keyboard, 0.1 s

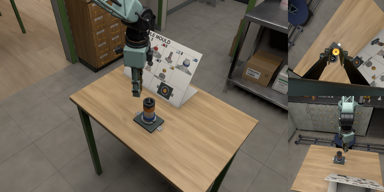R -26 703 772, -1 100 0, 20 0 98, 29. Camera 897, 0 69 72, 100 0 0

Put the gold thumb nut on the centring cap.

> d7 s3 q4 x6
